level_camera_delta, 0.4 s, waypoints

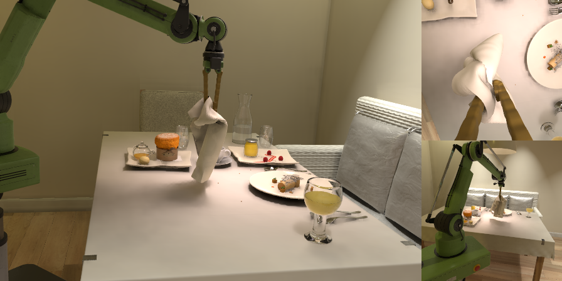R 11 219 1429, 0 100 0, 98 0 21, 3. Camera 499, 1 22 98, 100 -6 0

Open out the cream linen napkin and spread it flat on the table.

R500502499500500500502
